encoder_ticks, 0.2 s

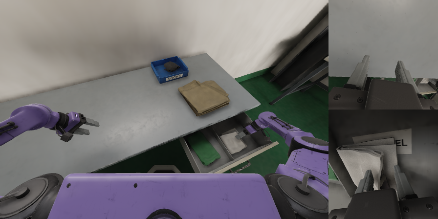R joints 53 62 84 44 -32 -84 -29, 386 -552 673, -20 35 -92, 34 -85 -40, 44. L joints 58 117 109 136 -53 -67 66, 337 363 945, 20 -32 -93, 50 -78 37, 55. Torso joints 751. Base. Head 0 57. Camera 120 0 1453, 54 0 -84, 0 -100 0
2649,2758,3003,2546,1681,1089,1715,44,2711,3379,3293,3597,1441,1291,2795,55,751,0,0,2048,2048,2700

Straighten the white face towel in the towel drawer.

2659,2806,3024,2627,1609,1119,1754,48,2712,3380,3294,3597,1443,1291,2794,55,751,0,0,2048,2048,2700
